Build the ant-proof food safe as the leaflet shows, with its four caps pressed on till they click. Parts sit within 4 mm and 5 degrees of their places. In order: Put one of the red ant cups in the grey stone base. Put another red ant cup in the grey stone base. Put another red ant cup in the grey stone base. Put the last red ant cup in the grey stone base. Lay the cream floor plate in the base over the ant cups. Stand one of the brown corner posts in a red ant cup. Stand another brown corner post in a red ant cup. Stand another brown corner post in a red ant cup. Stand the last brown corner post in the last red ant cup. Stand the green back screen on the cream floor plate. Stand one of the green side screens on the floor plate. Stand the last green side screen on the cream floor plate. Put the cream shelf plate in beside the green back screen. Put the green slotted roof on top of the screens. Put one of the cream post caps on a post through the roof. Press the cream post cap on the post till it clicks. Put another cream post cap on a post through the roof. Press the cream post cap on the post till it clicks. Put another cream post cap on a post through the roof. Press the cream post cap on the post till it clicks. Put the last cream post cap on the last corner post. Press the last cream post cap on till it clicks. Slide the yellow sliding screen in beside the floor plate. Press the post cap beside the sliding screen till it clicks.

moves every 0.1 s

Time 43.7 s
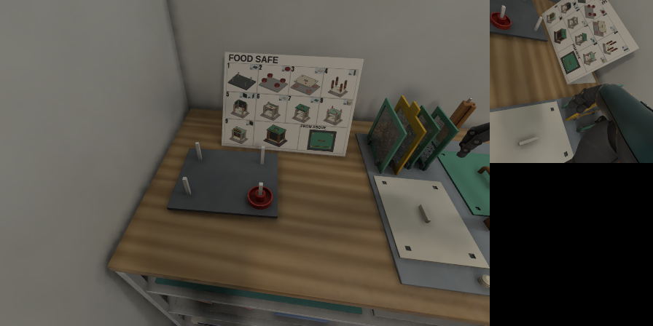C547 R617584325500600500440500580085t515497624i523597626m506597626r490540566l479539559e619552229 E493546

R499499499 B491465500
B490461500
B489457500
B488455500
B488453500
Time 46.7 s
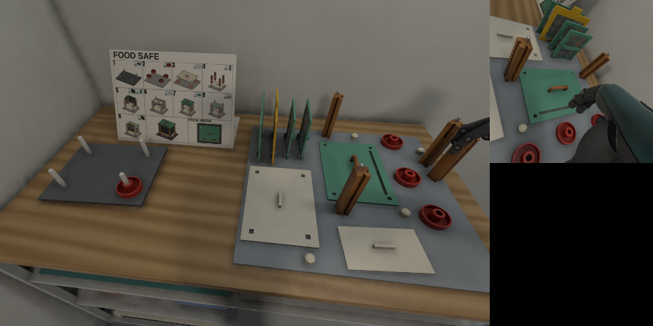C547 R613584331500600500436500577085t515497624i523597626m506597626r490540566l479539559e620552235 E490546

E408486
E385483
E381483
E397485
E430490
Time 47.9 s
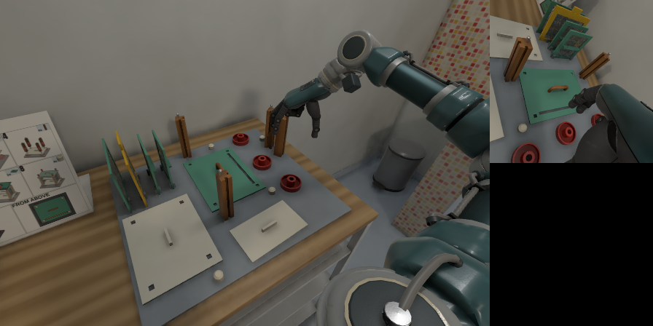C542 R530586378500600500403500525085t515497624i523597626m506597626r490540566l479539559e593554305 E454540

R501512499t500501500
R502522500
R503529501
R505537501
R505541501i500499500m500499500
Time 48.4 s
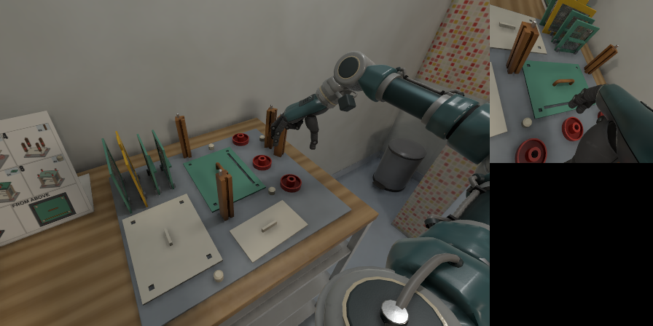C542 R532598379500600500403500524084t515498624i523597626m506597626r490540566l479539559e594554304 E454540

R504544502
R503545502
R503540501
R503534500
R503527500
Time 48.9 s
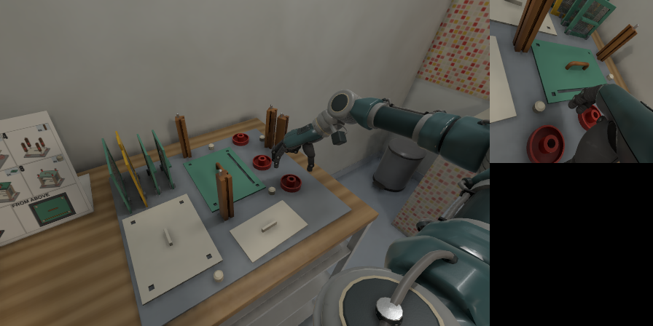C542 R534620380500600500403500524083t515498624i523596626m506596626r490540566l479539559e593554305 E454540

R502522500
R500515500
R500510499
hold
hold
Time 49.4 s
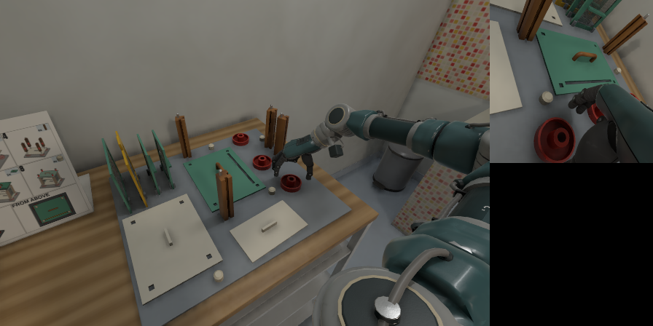C542 R534627381500600500403500525083t515498624i523596626m506596626r490540566l479539559e592555307 E454540

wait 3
R499499499
hold
hold
R500505498
R501511498
R502515499
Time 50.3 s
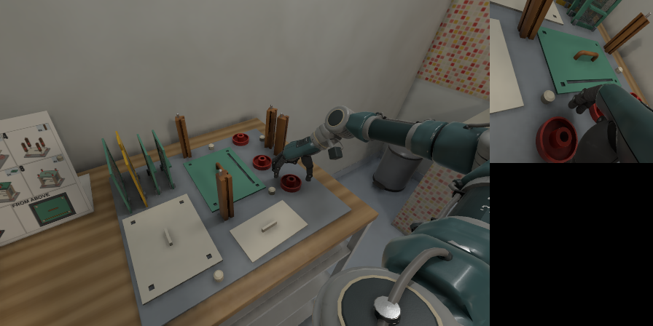C542 R535629381500600500403500525083t515498624i523596626m506596626r490540566l479539559e592555307 E454540

R502515499
R501513498
R500510498
hold
hold
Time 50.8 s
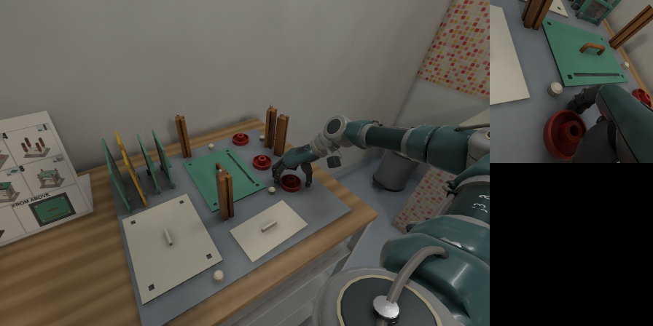C542 R535636380500600500403500524083t515498624i523596626m506596626r490540566l479539559e591556309 E454540

hold
Rt500503500i500499500m500498500
Rt500506500i500497500m500495500
Ri500497500
Rt499505500i500497500m500495500
Rt499505500i500497500m500495500
Rt500505500i500497500m500495500
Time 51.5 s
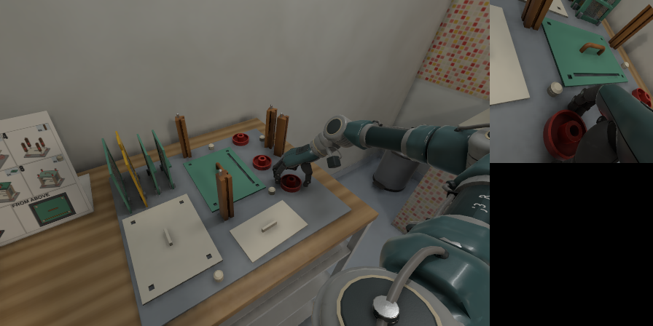C542 R535635380500600500403500525070t515505624i523591626m506589626r490540566l479539559e591556309 E454540

Rt500505500i500497500m500495500
Rt500505500i500497500m500499500
Rt500499500i500497500
Rt500499500i500497500
Ri500497500
Ri500497500
Rt500501500i500501500
Rt501511500i500497500m500495499r500500499l500500499
R500493499t501521498i500492499m500490498r500500497l501500497
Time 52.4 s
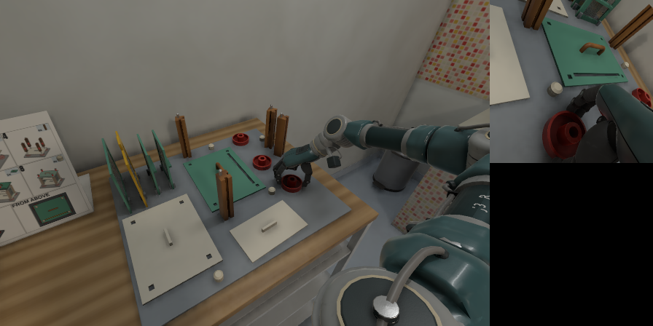C542 R535635380500600500403500525063t515508624i523586626m506586625r490540565l479539559e591556309 E454540

R500484499t502528496i499487499m500487497
R500474498m500487498r500500497l501501497
R500467498t501527496i499485499m500485498r500500497l501501497
R500463498
R499462498r500500497l500500498
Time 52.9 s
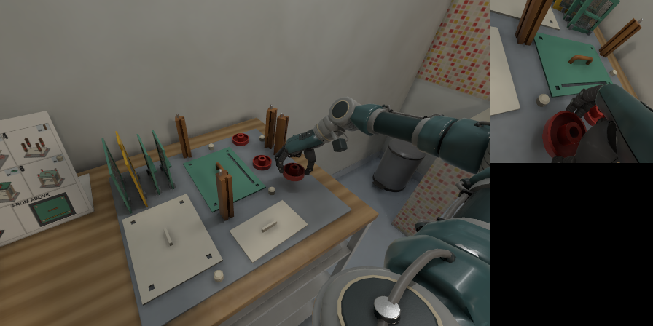C542 R535623380500600500403500525060t515510624i524585625m507586625r490540561l480540555e593554305 E454540

R496465496
R492467495i499487499r500501497l500500498
R485470491e501502499
R478471487
R469475482t502528496r499501498l500501499
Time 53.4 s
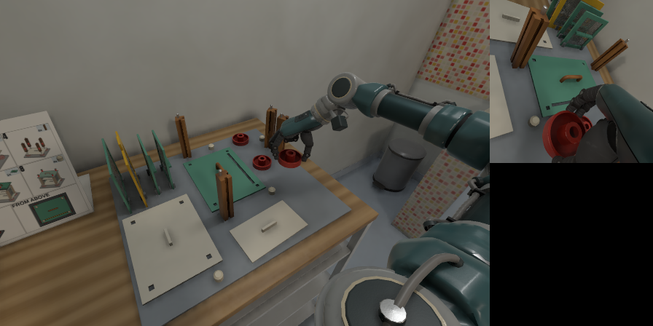C542 R528605377500600500403500525060t515510624i524585625m507586625r490541558l479540552e594554303 E454540

R463480478
R459482476
R458481475r500502499l500501499
R457480475
R456480476
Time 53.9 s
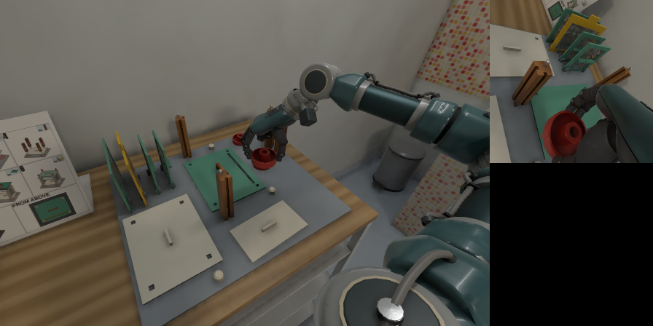C542 R510597366501600500403500525060t515510624i524585625m507586625r490543556l478541551e592553306 E454540

R456480475
R458480474
R458482473
R457484474500499501500
R456489473499495501500t503528496i498486499
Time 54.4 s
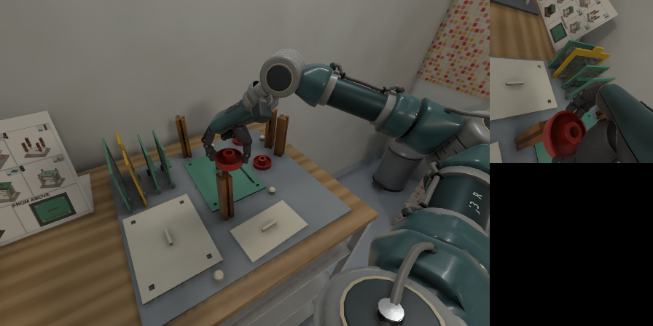C542 R486587353500600500403500524060t515510624i524585625m507586625r490543556l478542551e584557317 E454540

R456494472500491500500
R457497471500489500500
R457498470500489500500
R456498471500489501500e463508524
R455499471500488501500
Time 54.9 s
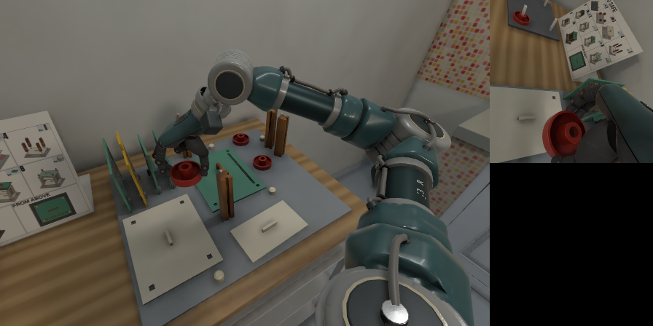C542 R464586339500600500400500505060t516510624i524585625m507585625r490543556l478542551e567563330 E454540

R456499471500488500500
R458499471500488500500e458505518
R458498471500489501500
R460498471500489501500
R463499474500490500500
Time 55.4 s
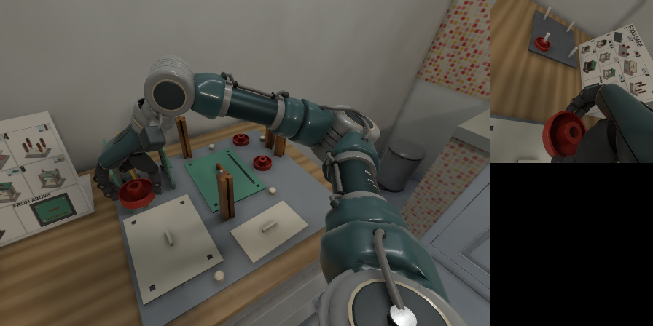C542 R442586325500600500401500484060t516510624i524585625m507585625r490543556l478542551e544566340 E454540

R467500478500491500500
R473499482500493501500
R478497486500494501500
R485497489
R489499492500498500500
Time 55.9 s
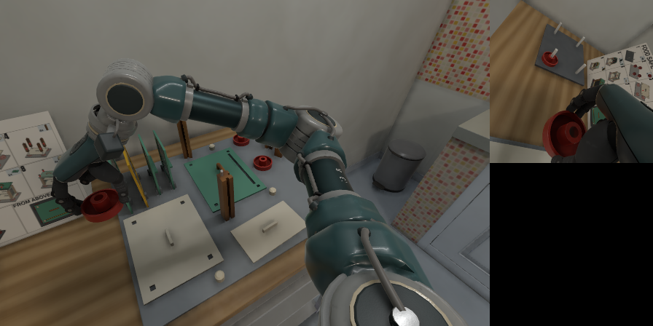C542 R431585318500600499403499474060t516510624i524585625m507585625r490543556l478542551e529567342 E454540

hold
R498500498
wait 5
R500500498
hold
hold
hold
Rt501527496 B501502500
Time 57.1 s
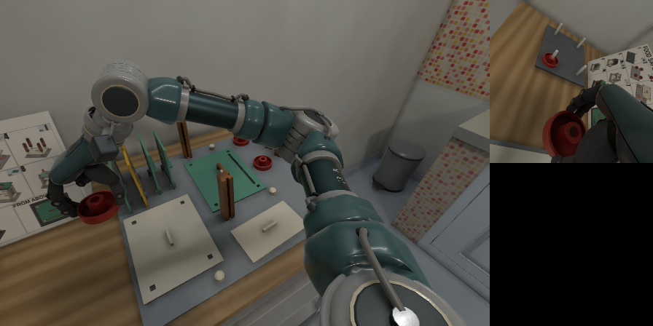C542 R430586318500600499403499474060t516510624i524585625m507585625r490543556l478542551e527567342 E454540

B502509500
R500499498 B505519501
B507530501
B510539501
B512547501
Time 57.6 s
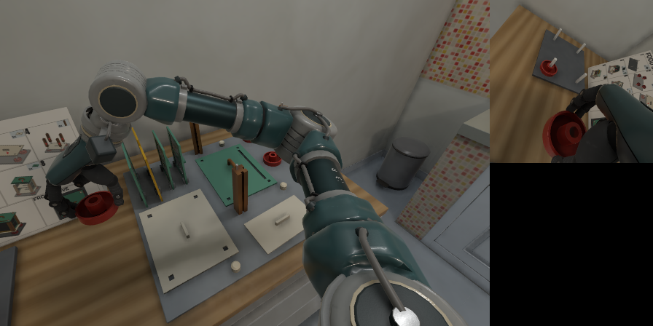C542 R429586317500600499404499474060t515510624i524584625m507585625r490543556l478542551e528567343 E454540

B514554502
B516561502
B517566502
B518569502
B518570502
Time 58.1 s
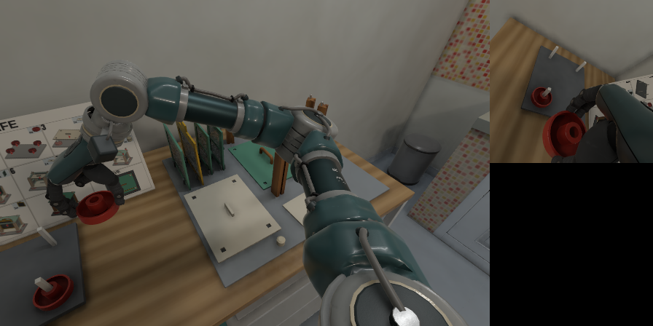C542 R430586317500600499403499474060t515510624i524584625m507585625r490543556l478542551e526567342 E454540

B518570502
B517569502
B516566502
R500500498501499500500 B516562502
B515556502
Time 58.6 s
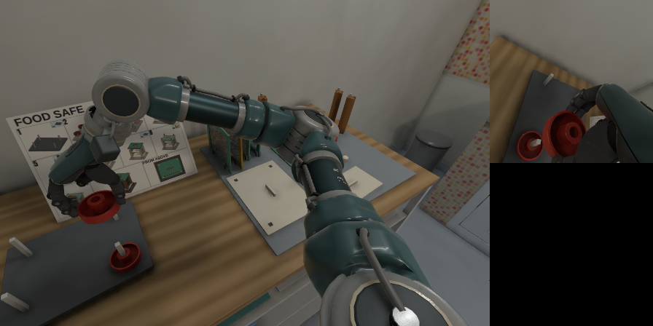C541 R430586318500600500404500473060t515510624i524584625m507585625r490543556l478542551e530567344 E454540

R501500499500500500500 B513549501
B510541501
B508532501
B506523501
R500499499 B503512500
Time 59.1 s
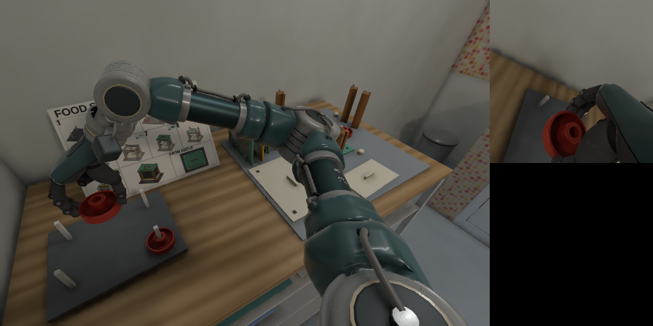C541 R431586318500600500404500473060t515510624i524584625m507585625r490543556l478542551e529567343 E454540

hold
hold
hold
hold
hold
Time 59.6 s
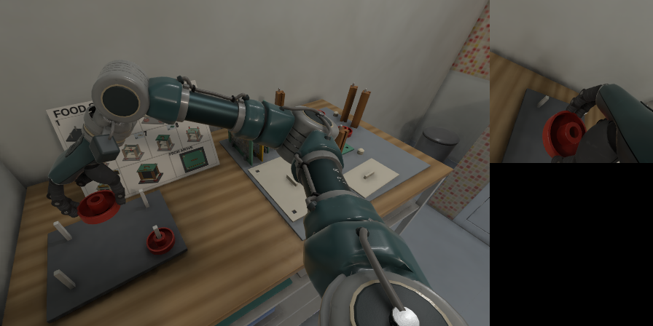C542 R430586318500600499404499473060t515510624i524584625m507585625r490543556l478542551e527567342 E454540

hold
hold
hold
E502500
E519503
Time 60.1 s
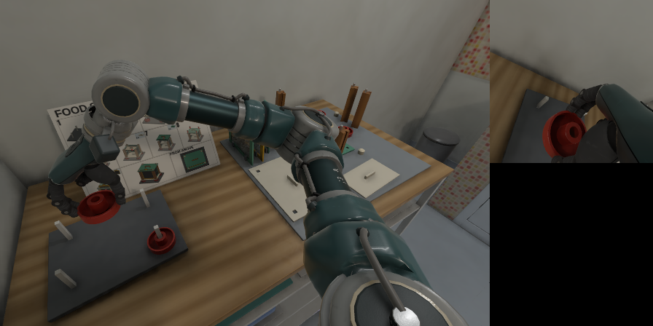C542 R430586318500600499404500474060t515510624i524584625m507585625r490543556l478542551e527567342 E454540

E549507
E583512
E610516
E619517
E607516
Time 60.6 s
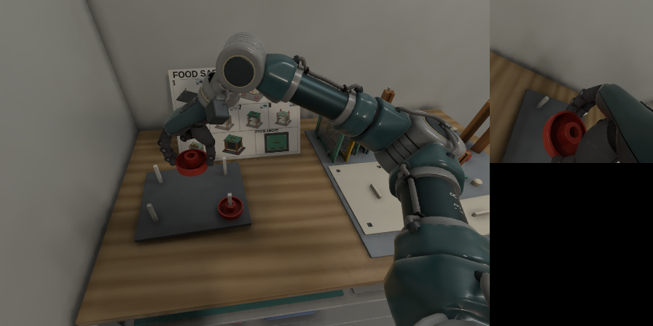C545 R476584338499600500402500519060t515510624i524584625m507585625r490543556l478542551e574566318 E480544

E577511
hold
hold
hold
hold
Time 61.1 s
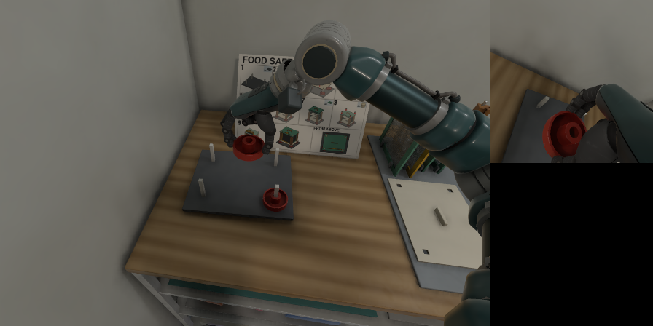C547 R499584340499600500408500538060t515510624i524584625m507585625r490543556l478542551e591565300 E492546

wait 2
R498500499
R493503499500498500500
R486506500500496500500
R478512502500493499500
R470516504501491499500
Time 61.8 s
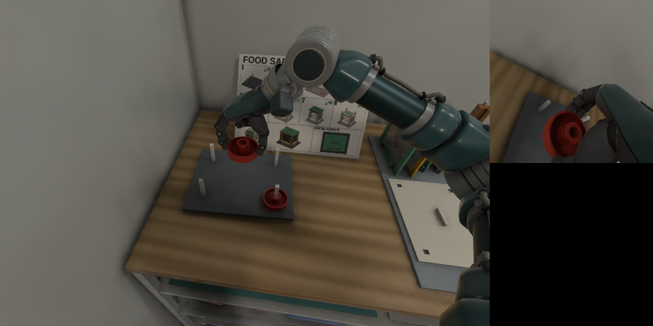C547 R495586341500600500406500533060t515510624i524584625m507585625r490543556l478542551e587566303 E492546

R462521504501489500500
R458523503501488500500
R459523504501488499500
R463519506501489499500
R470517505501490500500
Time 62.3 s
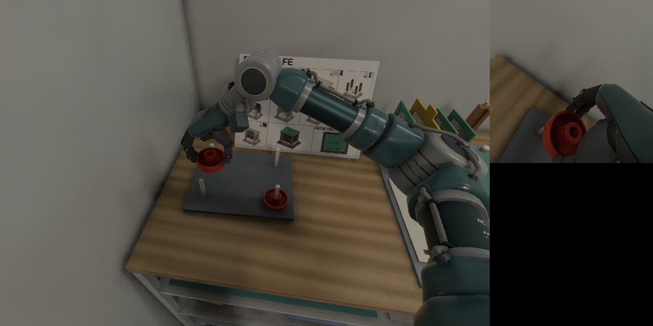C547 R476597344501600501401501514060t515510624i524584625m507585625r490543556l478542551e571572312 E492546

R478515503501492500500
R486514500501495500500
R491513499
R495513499e498504500
R497514500
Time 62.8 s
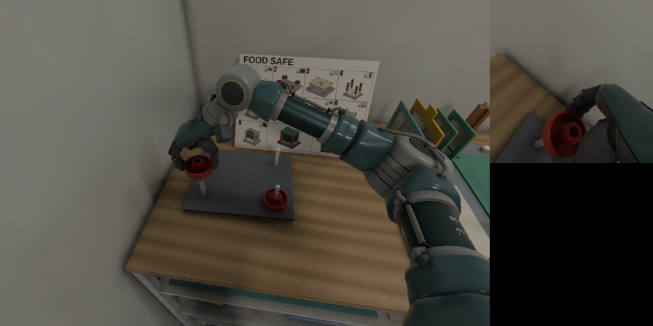C547 R469605345501600501400501506060t515510624i524584625m507585625r490543556l478542551e565575314 E492546

R499514500
R500516499
R500513499
R500510499
R499505499500500500500
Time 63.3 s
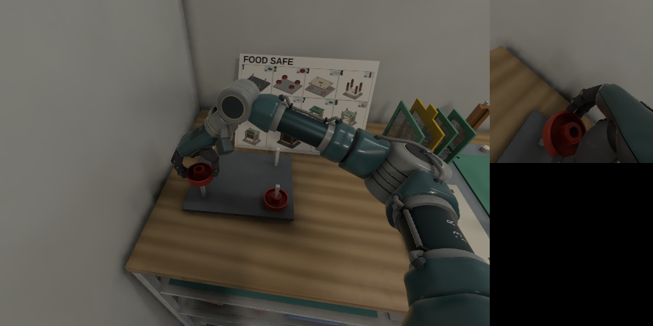C547 R469612346501600501400501506060t515510624i524584625m507585625r490543556l478542551e565578313 E492546

hold
R499499499
hold
Rt500527495m500486498
hold
hold
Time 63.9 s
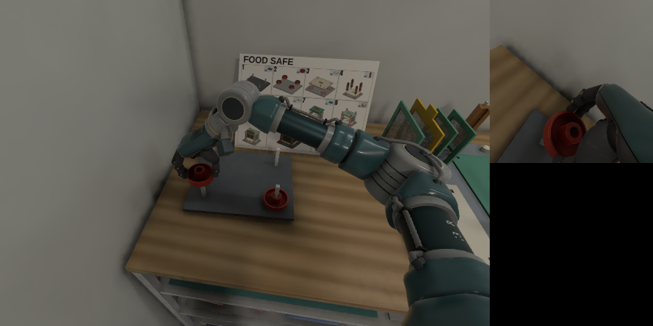C547 R469612346501600501400501506060t514510624i524584625m507585625r490543556l478542551e565579313 E492546

R500499499
hold
hold
Rt503527496
hold
R499500498
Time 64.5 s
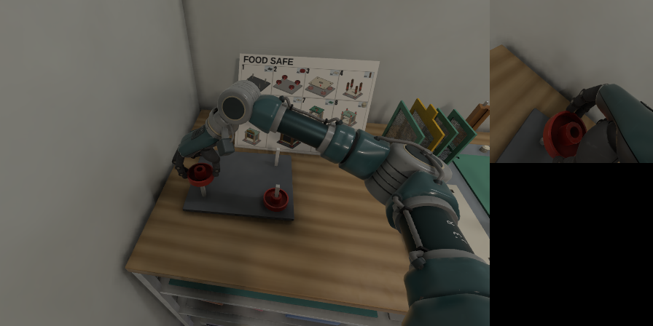C547 R469612346501600501400501506060t514510624i524584625m507586625r490543556l478542551e565579313 E492546

R498501498
R498502498
R498503498500500501500
R498503497
R498503497
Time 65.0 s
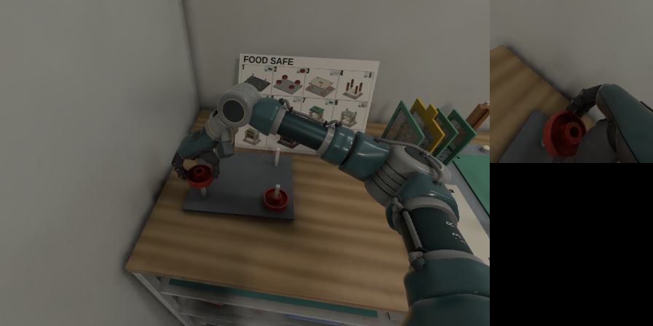C547 R469613345500600501400500506060t514510624i524584625m507585625r490543556l478542551e565580312 E492546

R498503498
R499504499
R499504500501500500500
R499504499
Rt504527496
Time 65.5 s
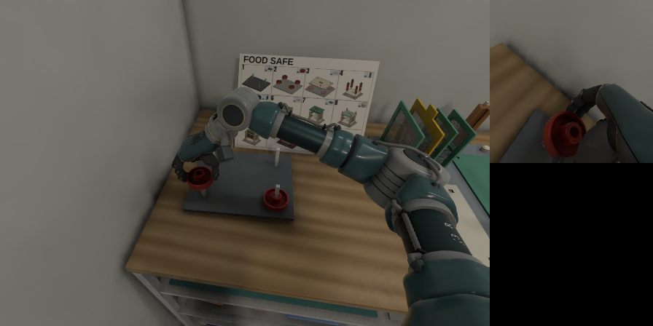C547 R468615345500600502400500506060t514510624i524584625m507585625r490543556l478542551e565581312 E492546

hold
hold
R500501499
R500503499
R500504499
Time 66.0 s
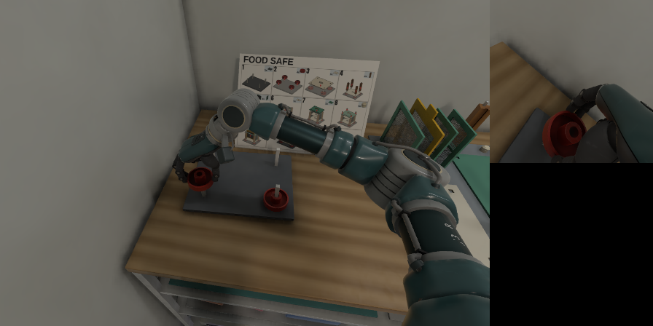C547 R468616345500600502400500506060t516509624i524584625m507585625r490543556l478542551e566581312 E492546

R500505499
R500507499
R500510499
R499512499t501528496
R499513499
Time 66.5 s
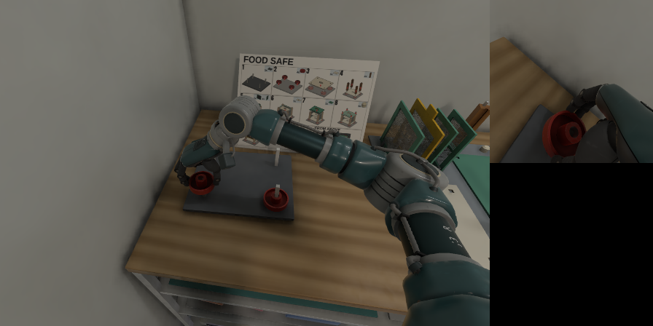C547 R469620345500600502400500506060t516509624i524584625m507585625r490543556l478542551e566583311 E492546

R499513499
R499514498
R499514498
R499512499
R499512500
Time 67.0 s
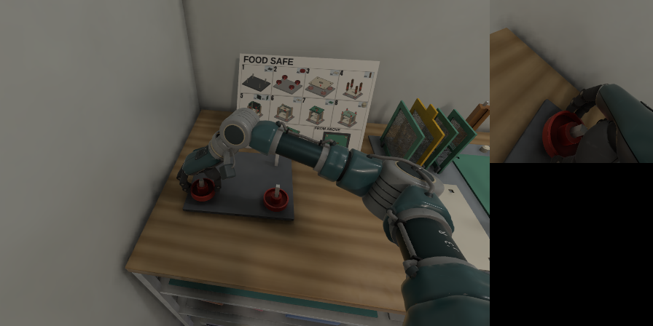C547 R469627345500600502400500506060t516509624i524584625m507585626r490543556l478542551e566586310 E492546

R499512499
R499510499
R499507499
Rt500528496e501499500
R500501498
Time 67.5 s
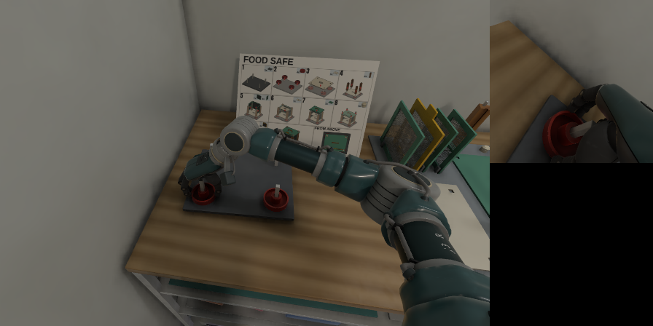C547 R468632345500600502400500506060t516510624i524584625m507585625r490543556l478542551e565588309 E492546

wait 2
R499500499t501521497i499490499m500490498
Rt500507500i500497500m500496500
Rt500499500i500501500m500501500
Rt500499500i500501500m500501500
Rt500499500i500502500m500502500
Rt500498500i500502500m500502500
Rt500494500i500506500m500505500r500499501l500499501
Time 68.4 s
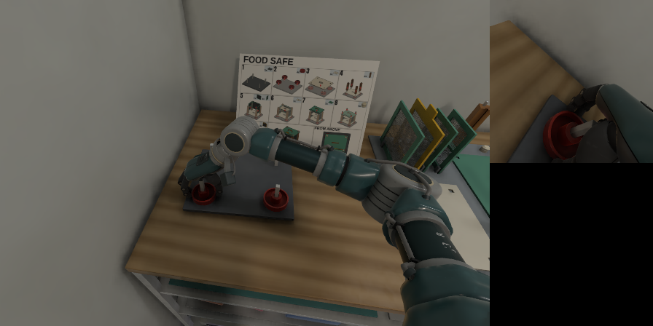C547 R469632345500600502400500506067t514506624i524587625m507588626r490543556l478542551e566588309 E492546

Rt501490500i500510500m500509500r500499502l501497503
Rt501493500i500507500m500506500r500498506l500499504
Rr500499504l500499503
Rr500499507l500500506
Rr500499505
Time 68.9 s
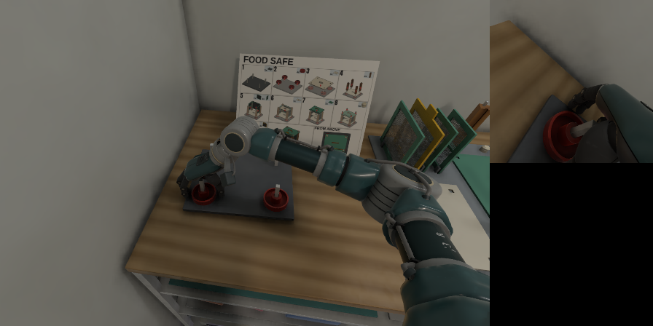C547 R469632345500600502400500506082t515498624i524595625m507595626r490541562l478539556e566588309 E492546

Rr500499503
Rr500500502
Rr500500501
R499498499
R499492499
R499484498
R498474499
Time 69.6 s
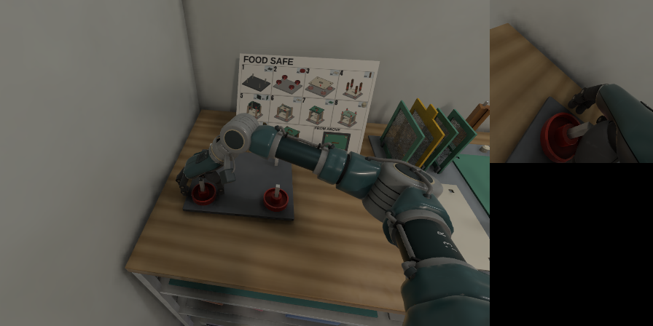C547 R469629345500600502400500506082t515498624i524595625m507595626r490540566l478539559e566587310 E492546

R498465499
R499454499
R501449499
R506451500e503475505
R512458499500501500500
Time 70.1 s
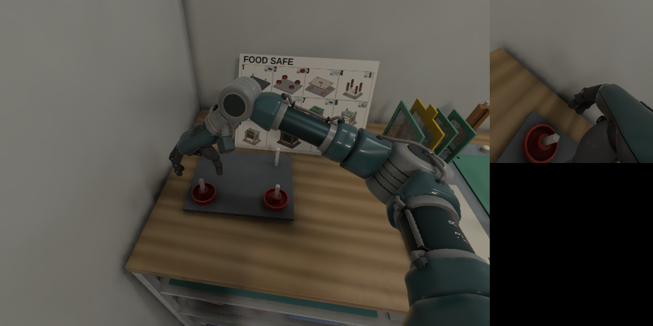C547 R469607345500600502400500506082t515498624i524595625m507595626r490540566l478539559e566577313 E492546

R523468498500506500500
R534478496499511500500
R544487495499514500500
R549492494500515500500
R551494495500515500500
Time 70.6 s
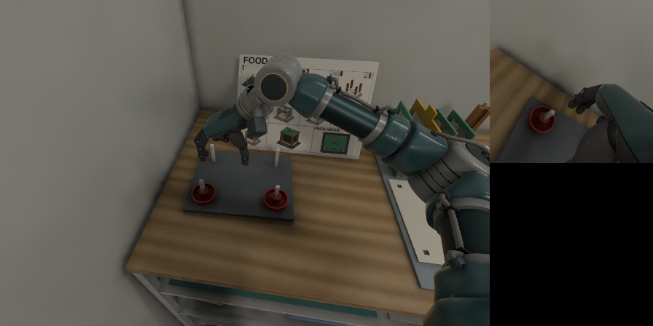C547 R488597344500600502403499524082t515498624i524595625m507595626r490540566l478539559e582572306 E492546

R552493496499515500500e544492469
R552493496499515500500
R551492495500514499500
R551493495500514499500
R551493496499514500500
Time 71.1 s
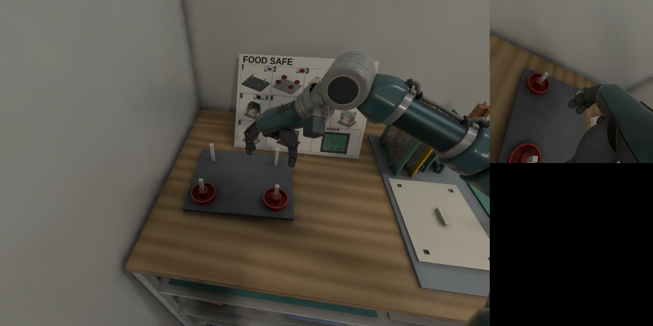C547 R512593342500600502411499546082t515498624i524595625m507595626r490540566l478539559e602568289 E492546

R552493496499515500500
R552492495499515500500
R551491495500515499500
R550491496500514499500
R549493497500514500500
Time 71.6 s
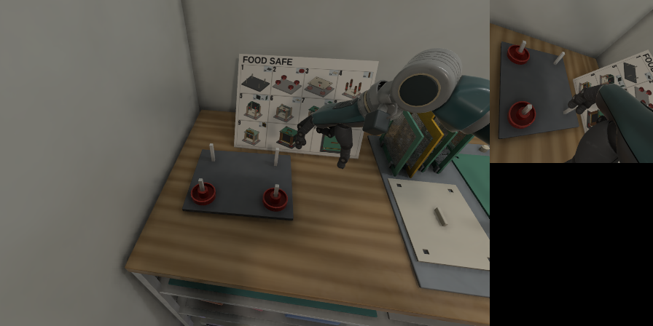C547 R541589341500600501428499569082t515498624i524595625m507595626r490540566l478539559e614562268 E492546

R550494498500515500500
R550494498499515500500
R549492498499514500500
R550492497500514499500
R551492496500515499500
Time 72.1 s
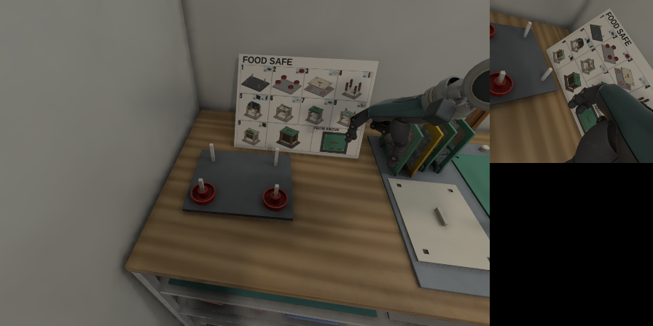C547 R564586340499600500446500584082t515498624i524595625m507595626r490540566l478539559e620556251 E492546

R552492494500515500500
R552492494500515500500
R553492493500514500500e502494474
R551492493500514499500
R545493494500513499500
